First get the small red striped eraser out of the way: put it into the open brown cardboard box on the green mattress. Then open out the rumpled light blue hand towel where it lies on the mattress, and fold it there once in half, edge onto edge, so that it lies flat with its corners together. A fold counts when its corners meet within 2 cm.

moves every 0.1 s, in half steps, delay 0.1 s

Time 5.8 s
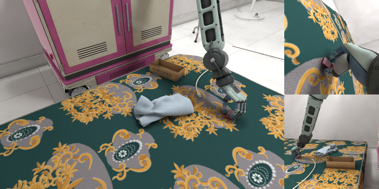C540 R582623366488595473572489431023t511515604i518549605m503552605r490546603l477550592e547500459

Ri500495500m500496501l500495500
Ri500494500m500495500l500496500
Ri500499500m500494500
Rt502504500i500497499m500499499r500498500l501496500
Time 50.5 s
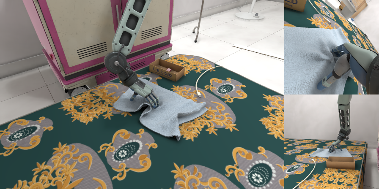C540 R498624387501600499597499475080t513481599i518591603m503592604r489589602l476587586e510498447

Ri500499500
Rt499506502m500504500
Rt499505502i500498500m500503500
Rt499506502m500502500
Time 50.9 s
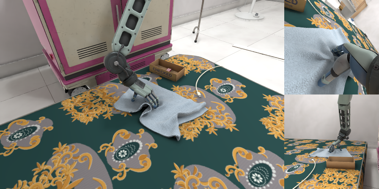C540 R498624387501600500597499475080t513487602i518590603m503593605r489590602l476588586e510498447

Rt499506502i500499501
Rm500501501
R504500502t499506502
R504478502500510500500m500500501
R503458504500522500500t499507502i500496501m501495500r500496500l500497502
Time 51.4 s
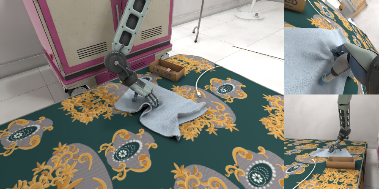C540 R499622387501600500596499472080t512491604i518589604m503593606r489590602l476588586e511496447

R503458504499530502500t500511500i500488501m500485499r500488500l500491505
R503474504500534500500t500512500i500487501r500488500
R500484504500538500500t501510500i500488500m500489500r500488500l501490504
R501486503500538500500t500509500i500489500m500488500r500488500l501490502
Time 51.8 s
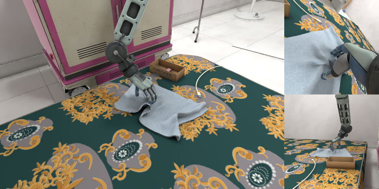C540 R499616388500600499586499449060t512504605i518576605m503578605r489577602l476579590e517485444

R503488504500538500500t500511500i500489500m500488500r500488500l500490501
R500488504500540500500t500510500i500489500m500488500r500488500l500487500
R502488505498542499500t500509500i500490500m500488500r500490500l500489500e523474499
R503488504498548499500t500508500i500494500m500495500r500495500l500494500
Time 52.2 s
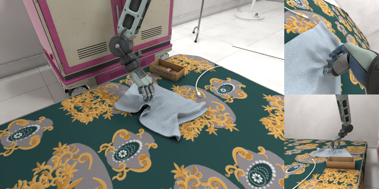C540 R499614389500600498567499426035t513515605i518562606m503564605r489562602l477564591e521478443

R503488506498556499500t500503500i500496500m500495500r500496500l500497500
R502486505498564499500m500499500
R503486508500568500500t501516496i500490498m500494499
R505484507498570499500t500502500i500499500m500498500l500499500
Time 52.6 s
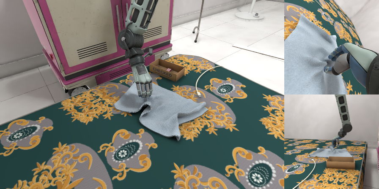C540 R500611390500600498526498404024t513521605i518557605m503559605r489559602l477561591e528471444

R503486506498568499500m500499500e566486517
R504486505498568499500e572494522
R503486506498570499500i500502500e576498527
R503486506498564499500e576504531
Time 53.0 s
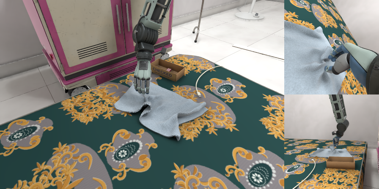C540 R501608391499600497475497403024t512521605i518557605m503558605r489558602l477560591e542469448

R504492505500538500500e551506522
R502496501500514500500e524506510
R498498499e507504504
Re502502501
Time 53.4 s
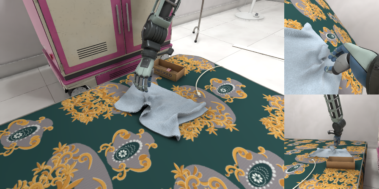C540 R501607392499600497458497409024t512521605i518558605m503558605r489558602l477560591e548470451

hold
R500498500
R501500498500504500500t500499500i500501500m500501500r500501500
R500508491499528502500
R499516484499552502500
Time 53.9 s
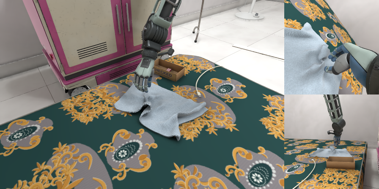C540 R501608391498600497451496413025t512520605i518558605m503558605r489559602l477560591e551472453

R503520481500564500500
R505524482500566500500
R508536484500558500500
R507548486500544500500
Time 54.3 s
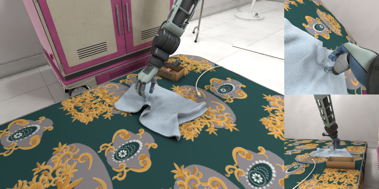C540 R501614387497600498417496444026t512520605i518559605m503559605r489559602l477560591e564494466

R504552493500526500500
R501546498
R500526500
hold
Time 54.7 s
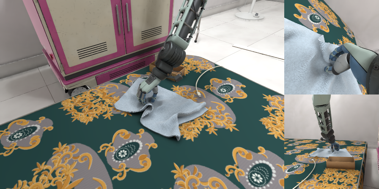C540 R502623386496600498411496454026t512520605i518559605m503559605r489559602l477560591e561507471

hold
R499506502
hold
Rt501497499i500503500m500503500r500502500l500503500
R497506501t501496499
R496506500t502494500i500505501m500505501r500503500l500504500
R494504499t502493501i500506501m500507501r500504500l500504500
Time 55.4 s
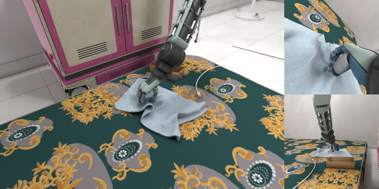C540 R501623386496600498411496454029t512518603i518560605m503560605r489561602l477563591e561507470

R492504498t502491501i500508501m500509501r500505500l500505500
R492504498t502490500i500510500m500510500r500505500l500505500
R492504498t502491500m500508500l500503500
R492504498t502488500i500511499m500509500r500504500l500503500
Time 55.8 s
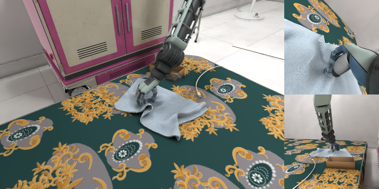C540 R500623385497600499411496454040t512514604i517565605m503568605r489567602l477569592e559507470

R492504498t503488500i500512499m500508500r500504500l500503500
R492504498t503485500i500515499m500509500r500505500l501503500
R492504498t503486500i501515499m500507500l500504500
R492504498t503484500i501516499m500508500r500505500l500505500
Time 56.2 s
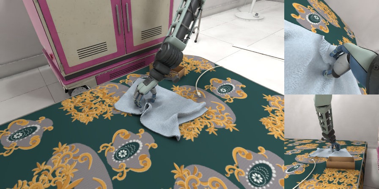C540 R499623384496600498411496454058t512506604i517577605m503577605r489572602l477573592e558507469

R494504499t503483499i501506500m500508500r500506500
R496506500t503484498i500498501l500503499
R496506500500500500500t503483497i500497501m500506499r500506500l500505498
R496506500
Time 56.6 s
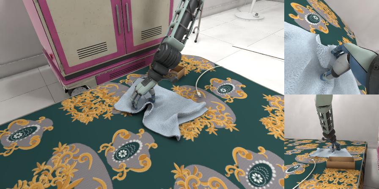C540 R497623384497600499411497454074t513496604i518581605m503584605r489578602l477578591e557507468

R496504500t502486496i500502500m500506499r500505500l500506498
R496504500t501490497m500504500
R496504498i500503500
Rt500496498i500503500m500500501
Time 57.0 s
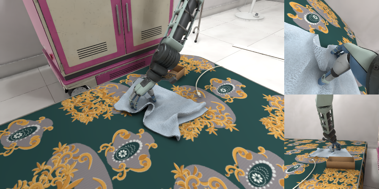C540 R496623383497600499411497454080t514488603i518581605m503588604r489583602l477582589e556507467

Rt500498499i500504500m500499501
Rt500503501i500501500r501498500l500499500
Rt499513504i500496501m500496501r501495500l500497501
R499496502501498498500t500521505i500492501m500494501
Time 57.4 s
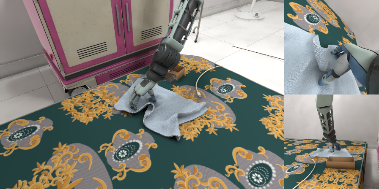C540 R496623383497600499411496454080t513489603i517581606m503588605r490581602l477579590e556508468

R495466504500492500500t500530504i500488501m500491501
R490438506498484499500t501536501i500484500m500490500
R487444507498474499500t502542492i500481498m500489500
R484466510497466501500t502534488i500482497m500489499r500498500l499501500
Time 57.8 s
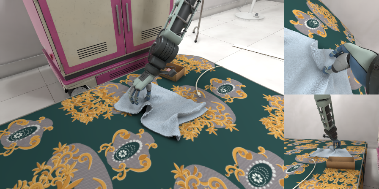C540 R495614384498600498417497445030t514527606i517563606m503577606r490578602l478576591e558493462

R481484510499462502500t499475499i500507499m500496500r500493500l499493501
R484490510499462502500t498470503i500507500m500495500r500489500l500489501
R487494507498474499500t498475504m500495500r500489500l500495500
R496496503498490499500r500495500l500497499
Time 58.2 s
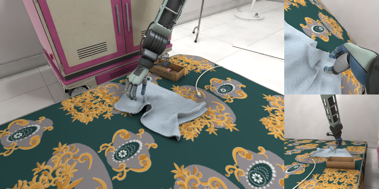C540 R492612386498600496433496425040t513513605i517564605m503569606r490568602l477567592e548480453

Rr500496500l500498500
Rt501519496i500490498m500495499
R500498500500500500500t500501500i500499500m500499500
R494498503500486500500m500498500
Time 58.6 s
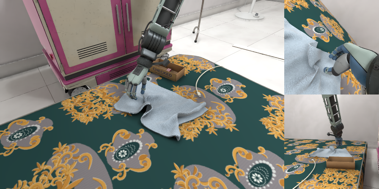C540 R492612386498600496434495425024t513524603i517558604m503564605r490565602l477566592e548480453

R485496508498466499500i500505501
R476494512498450499500
R475494514496438500500
R473494517496432500500
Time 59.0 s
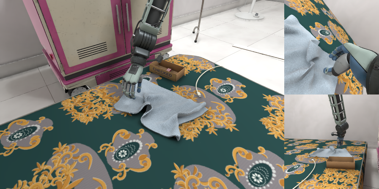C540 R488611388499600494464494407035t513515605i517563605m503563605r490564602l477565592e530472445

R472494519496430498500
R468492517496430498500e415498485
R471494516496430498500
R470494518497428501500
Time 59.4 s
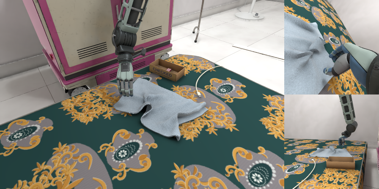C540 R482610391503600492514491401035t513515605i517563605m503563605r490564602l477565592e513471441

R469494520497430501500
R472494519496432498500
R467496519496430498500
R468494517497430501500
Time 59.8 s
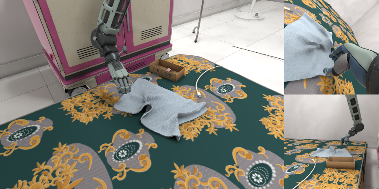C540 R476609395508599492562489422035t513515605i517563605m503563605r490564602l477565592e502476441

R470494518497432501500
R477494513498450499500
R490498506500478500500
R498498499500494500500
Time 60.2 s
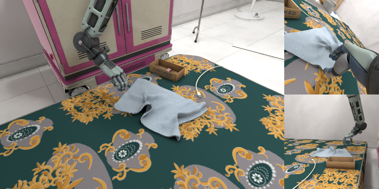C540 R472609398510599494585488449035t513515605i517563605m503563605r490564602l477565592e498481442

hold
hold
R507522499
R517556498
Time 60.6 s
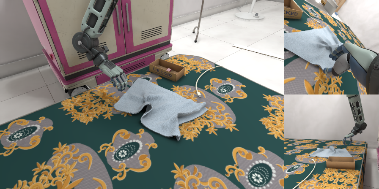C540 R472610398510599494586488450035t513515605i517563605m503563605r490564602l477565592e497483442

R517570498
R510558498
R504538500
hold
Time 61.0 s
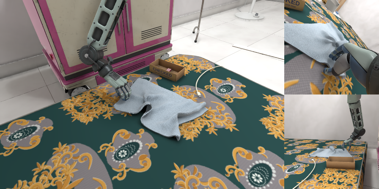C540 R475623397510599494586488450035t513515605i517563605m503563605r490564602l477565592e495494445

hold
R500504500
Rt500505500i500496500m500496500r500495500l500498500
Ri500495500m500495500l500497500
Rm500495500r500494500
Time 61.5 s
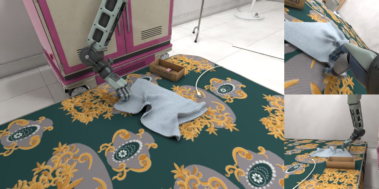C540 R475623397510599494586489449032t514516605i517560605m503560605r490561602l477564592e495494445

Rt499505500i500495500m500495500r500494500l500497500
Rt499505500i500495500m500495500r500494500l500497500
Rt499506500i500495500m500495500r500494500l500497500
Rt499507500i500495500m500495500r500494500l500496500
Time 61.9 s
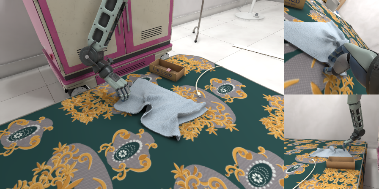C540 R475623397509599495586489449026t514516605i517555605m503555605r490554603l477560592e495494445

Ri500495500m500495500r500494500l500496500
Rt499508499i500495500m500495500r500494500l500495500
Rt499509499i500494500m500495500r500494500l500494500
Ri500494500m500495500r500494499l500494500
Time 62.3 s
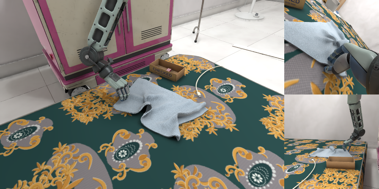C540 R475623397510599494586489449015t513522605i517549606m503549606r490547603l477555592e495494445

Rt500507500i500494500m500494500r500494499l500494500
Rt500505500i500493499m500494500r500494500l500494499
Rt500505500i500492498m500493499l500494499
Rt500506500i500492498m500499499r500496500l500494500
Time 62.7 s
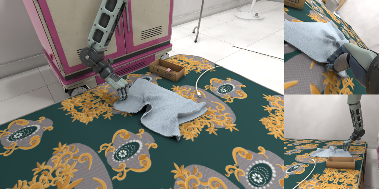C540 R475623397510599494586488450004t513528605i517544606m503545606r490541603l477547592e495494446

Rt500507500l500495500
Rt500508499r500498499l500495500
R498504504t500508498m500495499
Rt501516494i499490496m501492498l500497500
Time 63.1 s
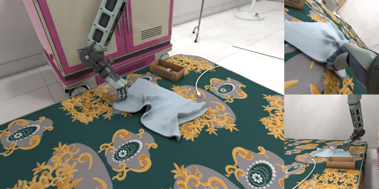C540 R475623397510599494586488450002t513530606i518544606m503546606r489539603l476541592e495494445

Rt502524490i498486495m501490497
Rt502524489i498486494m501491496
hold
Rt502525489m500491496
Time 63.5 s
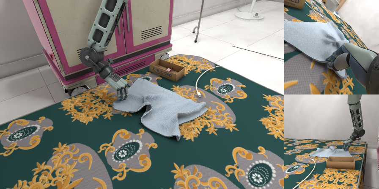C540 R475623397510599494586488450000t513530605i522540605m503544606r489539602l476540592e495494446

hold
hold
hold
hold
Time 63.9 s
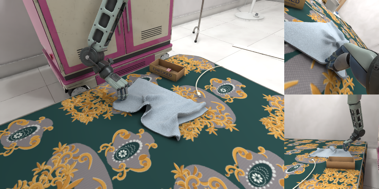C540 R475623397510599494586488450000t511531605i522539604m501543606r489539602l477539592e495494446

R476488512
R458474521
R467478516t505524490i495491496
hold
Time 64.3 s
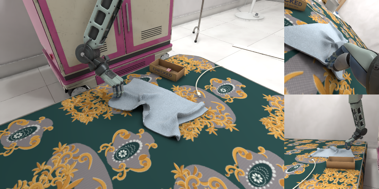C540 R470620400510599494586488450000t509532605i521538604m501543606r490538602l477539592e493492445

R497496501
Ri498489495
hold
hold
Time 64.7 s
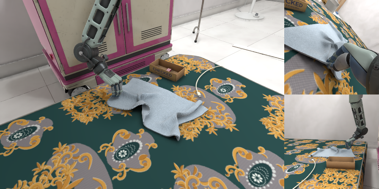C540 R469620400510599494586488450000t508532604i516540604m501543606r490538602l477539592e493491445

Rm503491496
hold
hold
Ri501489495
hold
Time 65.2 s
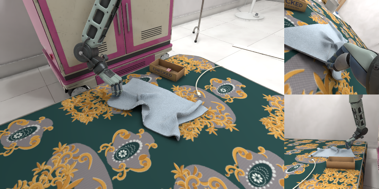C540 R469620400510599494586488450000t508532604i515539604m502545607r490538602l477539592e493491445

hold
hold
R474498511502506501500
R449498520503514504500
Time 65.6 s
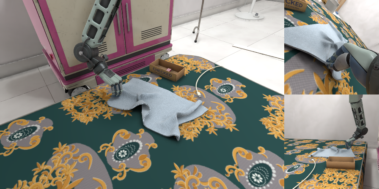C540 R469620400510599494585488449000t509531605i518539604m503544607r490538602l477539592e492491445

R439498522503516504500
R440500523503514504500
R443506522503512504500
R454512519501508503500
